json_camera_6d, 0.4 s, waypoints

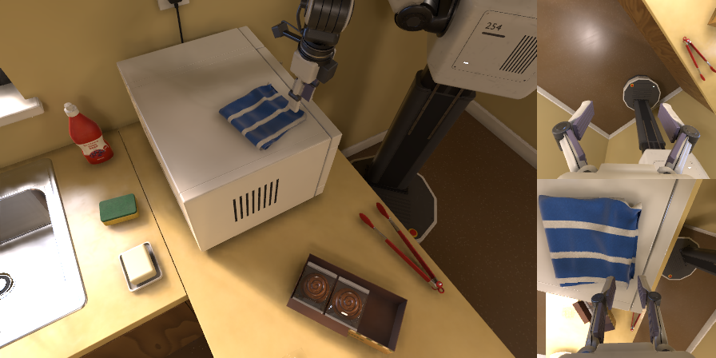R 72 -178 731, -12 47 87, 68 -60 42, 36. L 750 28 546, -4 55 84, -96 -24 12, 96. Camera 844, 4 -55 -84
{"right": {"position": [0.072, -0.178, 0.731], "rotation": [-0.725, -0.643, 0.247, 0.677, -0.601, 0.424], "gripper": 0.036}, "left": {"position": [0.750, 0.028, 0.546], "rotation": [-0.267, 0.801, -0.535, -0.963, -0.243, 0.117], "gripper": 0.096}}

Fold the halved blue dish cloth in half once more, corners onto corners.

{"right": {"position": [0.072, -0.177, 0.736], "rotation": [-0.722, -0.642, 0.258, 0.674, -0.571, 0.469], "gripper": 0.033}, "left": {"position": [0.750, 0.029, 0.546], "rotation": [-0.267, 0.801, -0.536, -0.963, -0.243, 0.117], "gripper": 0.096}}
